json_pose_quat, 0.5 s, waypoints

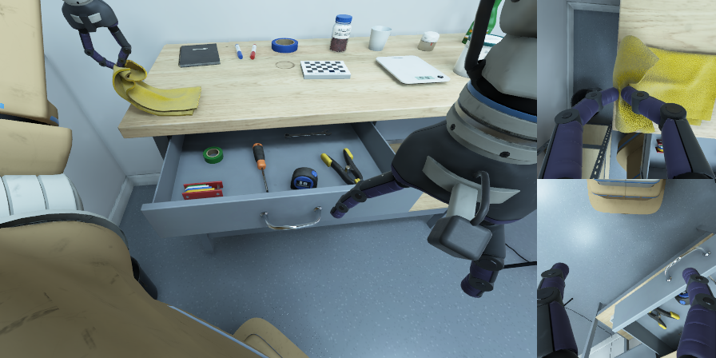R 284 12 258, 0 0 -100, 0 100 0, 126, tips 0 -74 146, 0 74 147. L 339 727 269, 19 25 -95, 79 -62 0, 1, tips 0 2 145, 0 -16 145. Camera 97 53 496, 53 42 -74, 62 -79 0
{"right": {"position": [0.284, 0.012, 0.258], "rotation": [0.001, 0.000, -1.000, 0.001], "gripper": 0.126, "thumb": [0.000, -0.074, 0.146], "index": [0.000, 0.074, 0.147]}, "left": {"position": [0.339, 0.727, 0.269], "rotation": [0.070, -0.888, -0.431, -0.143], "gripper": 0.001, "thumb": [0.000, 0.002, 0.145], "index": [0.000, -0.016, 0.145]}}

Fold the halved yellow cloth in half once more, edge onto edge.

{"left": {"position": [0.332, 0.735, 0.259], "rotation": [0.071, -0.888, -0.432, -0.144], "gripper": 0.000, "thumb": [0.000, -0.021, 0.130], "index": [0.000, 0.019, 0.125]}}
